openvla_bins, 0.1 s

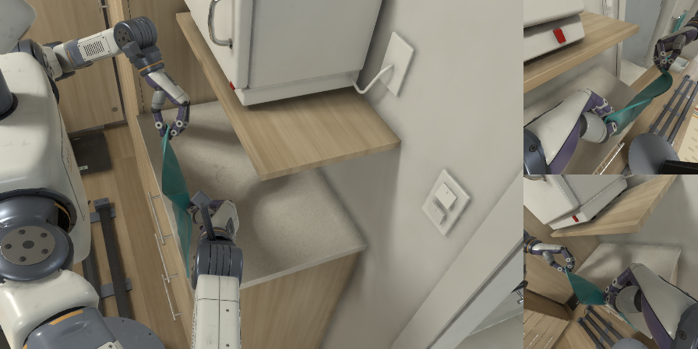R -133 67 866, -69 -12 71, 70 -36 62, 0, tips 14 43 125, 22 50 126, 3 50 127, -13 47 122, -27 49 109. L -221 -96 1014, -24 93 26, -97 -22 -10, 0, tips 16 -43 122, 21 -58 125, 4 -56 124, -12 -53 122, -28 -56 110. Base. Camera 1778, 8 -68 -73

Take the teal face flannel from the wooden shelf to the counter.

124 134 132 126 124 131 0 128 128 128 128 128 128 128 128 128 128 128 128 128 128 128 123 134 132 126 123 132 0 128 128 128 128 128 128 128 128 128 128 128 128 128 128 128 128 128 128
